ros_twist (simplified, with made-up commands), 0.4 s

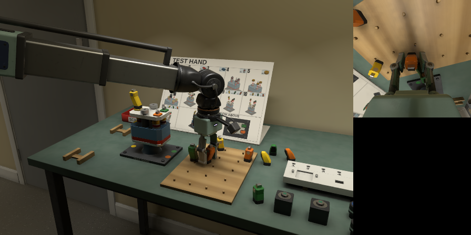R 573 -542 31, 0 0 -100, -96 29 0, 36. Base. Camera -176 -850 456, 82 45 -35, 47 -88 -2

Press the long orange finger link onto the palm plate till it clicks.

twist: {linear: {x: 0.000, y: 0.000, z: 0.000}, angular: {x: 0.00, y: 0.00, z: 0.00}}
gripper: {position: 0.000}
cmd_vel: {linear: {x: 0.000, y: 0.000}, angular: {z: 0.000}}
